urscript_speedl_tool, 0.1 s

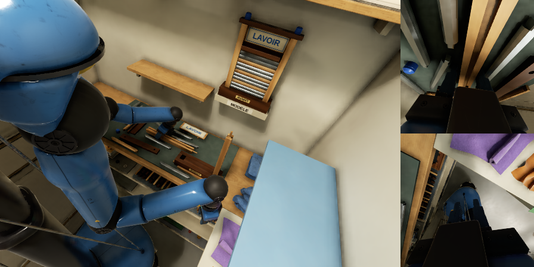R 121 714 272, 0 100 0, 21 0 -98, 26. L -119 808 768, -38 91 18, -44 0 -90, 42. Base. Camera 1696, 11 70 70, 99 -15 0

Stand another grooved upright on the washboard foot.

speedl(in_tool([0.000, 0.000, 0.000, 0.00, 0.00, 0.00]), a=5) # right
rq_move(184) # right
speedl(in_tool([-0.002, 0.005, 0.009, 0.00, 0.00, 0.00]), a=5) # left
rq_move(249) # left
set_base([0.000, 0.000, 0.00])
